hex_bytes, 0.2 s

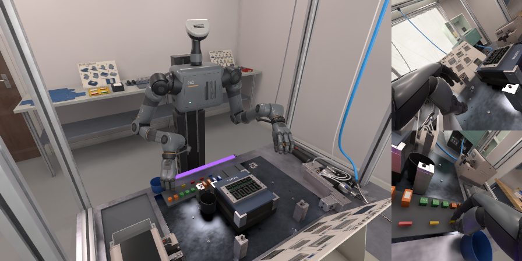R -125 663 686, 0 100 -1, -10 -1 -100, 0, tips 15 40 123, 24 54 125, 6 44 72, -13 41 63. L 379 528 782, -3 88 -47, 1 47 88, 55, tips 17 -11 124, 27 -82 125, 6 -83 125, -16 -84 121. Base. Camera 692, -1 47 88, 100 3 0

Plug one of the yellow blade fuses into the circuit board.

8018017A9800800800FFF8008008008008008008008007EC8008007F38008008008008008006CA800800800800800800800800800800800800800800800
